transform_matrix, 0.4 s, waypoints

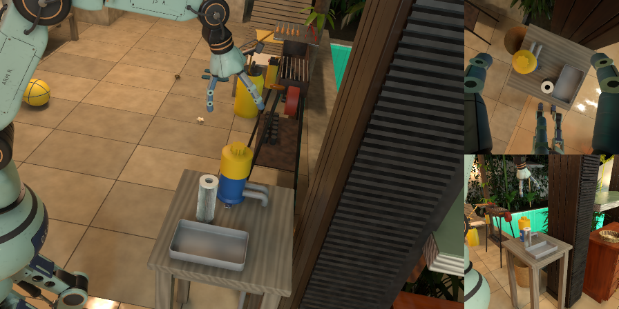R 575 106 435, 40 6 -92, -37 -90 -22, 142, tips 0 -82 147, 71 41 147, -71 41 147. Camera 344 -848 953, 20 79 -59, 98 -15 12
matrix: 0.839 -0.372 0.396 0.575 -0.429 -0.901 0.063 0.106 0.333 -0.222 -0.916 0.435; gripper: 0.142; thumb: 0.000 -0.082 0.147; index: 0.071 0.041 0.147; middle: -0.071 0.041 0.147

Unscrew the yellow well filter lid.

matrix: 0.696 -0.706 0.134 0.603 -0.715 -0.699 0.029 0.159 0.073 -0.116 -0.991 0.343
